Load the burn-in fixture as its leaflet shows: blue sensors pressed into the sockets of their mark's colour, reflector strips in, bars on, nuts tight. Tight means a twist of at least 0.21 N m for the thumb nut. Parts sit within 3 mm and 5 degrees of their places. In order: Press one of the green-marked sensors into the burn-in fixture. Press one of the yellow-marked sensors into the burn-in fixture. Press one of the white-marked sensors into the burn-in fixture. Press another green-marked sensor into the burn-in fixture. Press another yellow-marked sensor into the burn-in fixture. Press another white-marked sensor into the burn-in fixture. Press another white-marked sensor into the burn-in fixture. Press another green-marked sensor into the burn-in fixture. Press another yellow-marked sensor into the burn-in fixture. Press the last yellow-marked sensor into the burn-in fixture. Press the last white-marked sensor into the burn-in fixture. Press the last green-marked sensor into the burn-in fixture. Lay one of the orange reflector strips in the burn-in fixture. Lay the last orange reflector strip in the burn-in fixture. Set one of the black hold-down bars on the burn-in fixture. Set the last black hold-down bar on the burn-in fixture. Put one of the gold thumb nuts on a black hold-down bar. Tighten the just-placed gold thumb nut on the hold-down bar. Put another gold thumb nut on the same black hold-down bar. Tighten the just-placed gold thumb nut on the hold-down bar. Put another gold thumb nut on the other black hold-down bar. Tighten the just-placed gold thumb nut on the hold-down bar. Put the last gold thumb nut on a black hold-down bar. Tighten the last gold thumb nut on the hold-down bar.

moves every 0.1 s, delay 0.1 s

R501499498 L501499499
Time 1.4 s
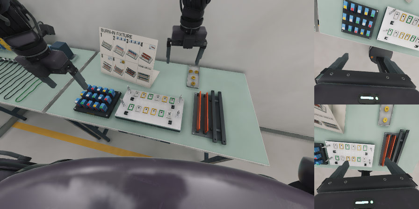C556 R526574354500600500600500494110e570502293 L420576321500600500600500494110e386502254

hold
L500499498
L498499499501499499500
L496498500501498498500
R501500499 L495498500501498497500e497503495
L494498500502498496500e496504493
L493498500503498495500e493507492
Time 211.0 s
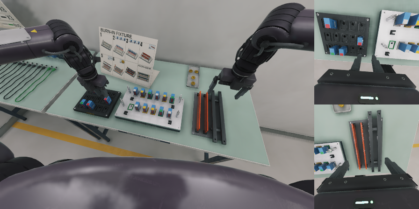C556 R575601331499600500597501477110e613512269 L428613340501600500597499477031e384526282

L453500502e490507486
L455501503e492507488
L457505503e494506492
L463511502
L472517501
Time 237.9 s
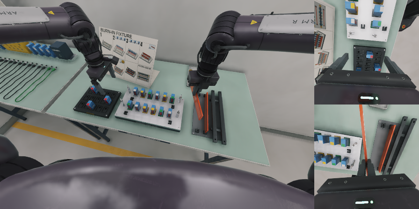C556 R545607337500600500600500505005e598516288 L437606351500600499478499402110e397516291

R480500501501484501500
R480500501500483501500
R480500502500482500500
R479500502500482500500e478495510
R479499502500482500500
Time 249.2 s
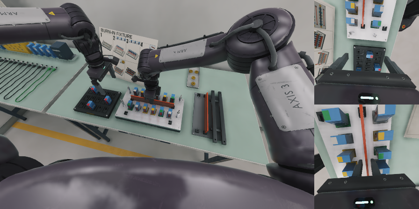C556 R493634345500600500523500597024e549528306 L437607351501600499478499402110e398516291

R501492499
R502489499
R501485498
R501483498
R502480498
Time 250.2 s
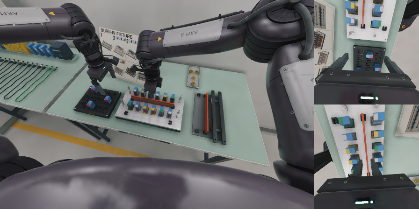C556 R495617344500600500523500597024e554519304 L437607351501600499478499402110e398516291

R522492496500504500500
R524496495500506500500
R524498495500508500500
R524499496500509500500
R524500495500511500500
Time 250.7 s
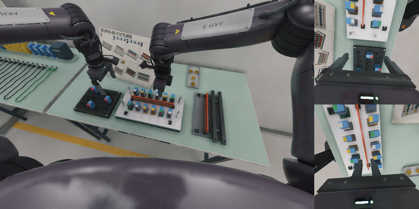C556 R506614343500600500532500595024e564515302 L437607351501600499478499402110e398516291

R525500495500512500500
R525500495500513500500e518500496
R524500495500515500500
R524500495500516500500
R525500494499516500500
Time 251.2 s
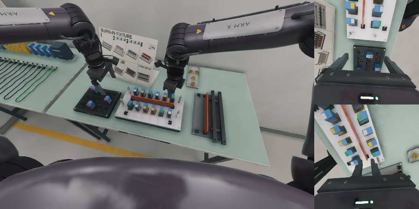C556 R521614341499600500557500582024e579516299 L437607351501600499478499402110e397516291

R525500495499517500500
R524500495500518500500
R524499494500518500500
R525499494500518500500
R524499495500518500500e516501492
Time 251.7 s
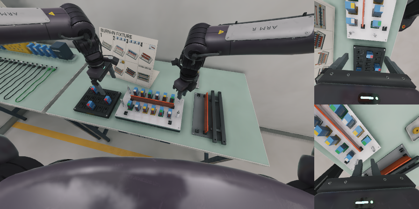C556 R533614338499600500579501562024e588518295 L437607351501600499478499402110e397516291

R524499495500519500500
R523499495500518500500
R522500496500518500500
R523500496499518500500
R524500495499517500500
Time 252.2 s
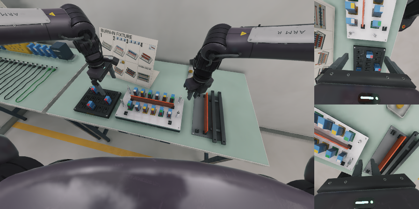C556 R545614337499600500595501530024e599520290 L437607351501600499478499402110e397516291

R524499495500516499500
R524499494500515499500e512502489
R524500494500514500500e513502488
R524501495500514500500e513504489
R524503496500512500500e511505490
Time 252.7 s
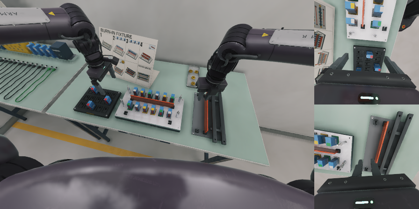C556 R558614334499600500600501500024e607521283 L437607351501600499478499402110e397516291

R523506496500510500500
R520510496500509500500
R516515496500508500500
R512519497500506500500
R507520499500503500500
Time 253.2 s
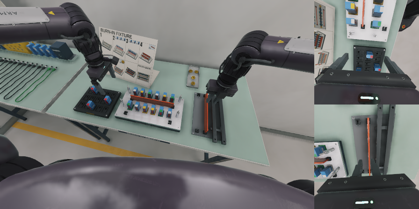C556 R570619333499600500598501480024e614525278 L437606351500600499478499402110e397516291

R503520499
R501518498501501499500
R500515499
R499512499500500500500
R500509499
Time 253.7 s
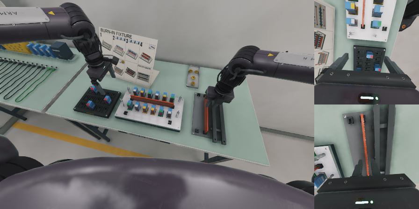C556 R572629332500600500597500477024e614530279 L437607351500600499478499402110e397516291

R501507498e501509503
R500504498
R500503499
hold
hold
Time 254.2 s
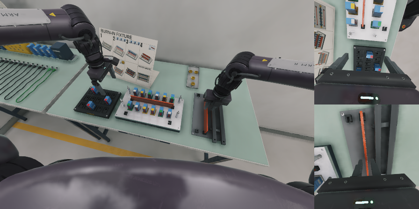C556 R572634332499600500597501477024e615534280 L437607351500600499478499402110e397516291

hold
hold
hold
R499499499
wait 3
R499502498
R499505498
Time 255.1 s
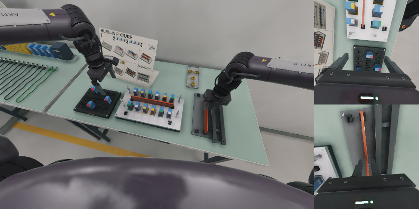C556 R572634332499600500597501477024e614534280 L437607351500600499478499402110e397516291

R499509499
R500512499
R500512499
R499510499
R500507499e500510502
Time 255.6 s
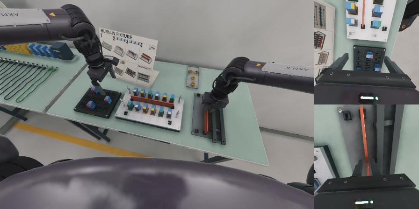C556 R571639332499600500597501477024e614536281 L437607351500600499478499402110e397516291

R501504499e500510501
Re500505501
hold
hold
R499500499501500500476
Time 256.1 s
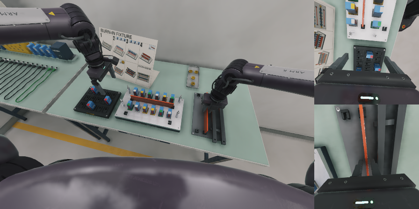C556 R571641332499600500597501477024e614539281 L437607351500600499478499402110e397516291

hold
R500499499
hold
hold
hold
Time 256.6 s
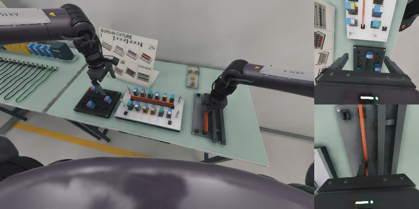C556 R572642332499600500597501477006e615539281 L437607351500600499478499402110e397516291

hold
hold
R499497499500500500500
R499494499
R499490499
R499487499
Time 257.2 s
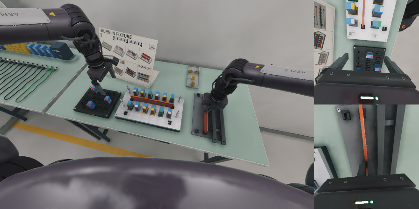C556 R571640332500600500597500477005e614539281 L437607351500600499478499402110e397516291

R499483499
R500480499
R500478498
R500477498
R500475499
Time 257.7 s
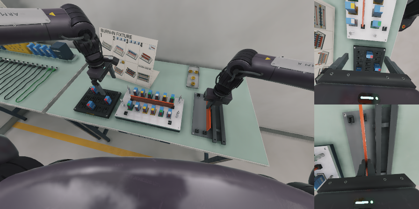C556 R571630332499600501597501477005e616536279 L437607351500600499478499402110e397516291

R500475499e497488499
R500475499e496483499
R500474499e495482500
R497475499e495484501
R494477498500499500500e493484502
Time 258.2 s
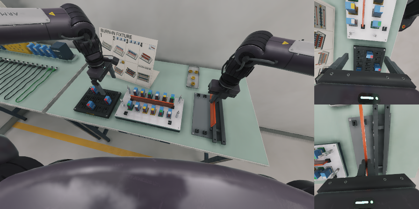C556 R571615332499600500597501477005e615527276 L437607351500600499478499402110e397516291

R488480498500497500500e490483503
R483483497500496500500e488486506
R479489495500494500500
R476494495500493500500
R476498495500491500500
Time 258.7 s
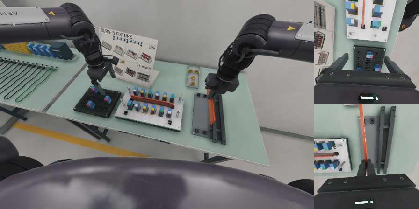C556 R563607331499600500599501485005e612520277 L437607351500600499478499402110e397516291

R476500496500489500500
R476500496500488500500
R476499495500487500500
R476499495500485500500e485494512
R477500495500484500500e484493512
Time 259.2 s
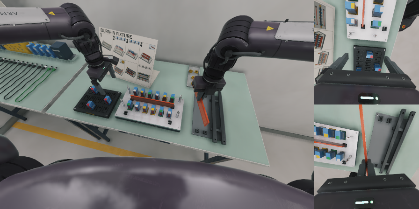C556 R548607329500600500599500511005e604518285 L437607351500600499478499402110e397516291

R476499496500484500500e483495512
R475499496500484501500e483497512
R475499495500483501500e483496511
R476499495500482500500
R476499496500482500500
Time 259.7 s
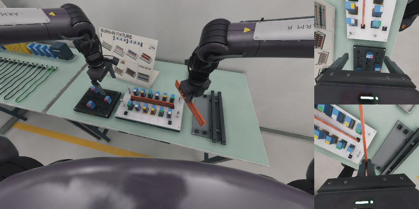C556 R535608327500600500592500539005e597516289 L437607351500600499478499402110e397516291

R476498496500482500500
R477498496501482500500
R477499495501482500500
R477500494500482500500
R477500494500483501500
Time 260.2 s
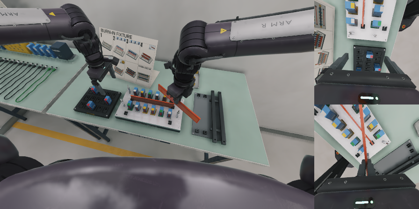C556 R521608325500600500570500571005e584513295 L437607351500600499478499402110e397516291

R476500495500484501500e478496506
R476500496500484500500
R476499496500484500500
R477499495500485500500
R477500495501487500500
